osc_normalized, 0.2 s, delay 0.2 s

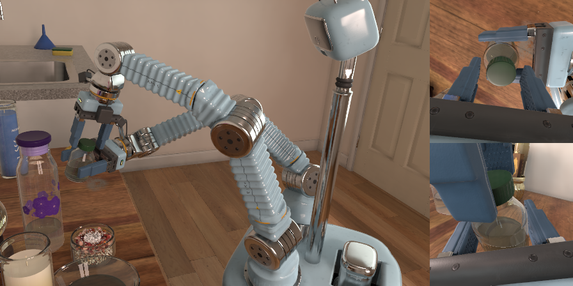R 542 373 868, 29 96 2, 92 -28 28, 63. L 518 350 923, 32 10 -94, -49 -84 -26, 57. Camera -99 1082 1303, 34 -87 -37, -92 -38 6

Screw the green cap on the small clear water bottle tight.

[0.000, 0.000, 0.000, 0.000, 0.000, 0.000, -0.14, -0.001, -0.002, 0.000, 0.000, 0.000, 0.000, 1.00]
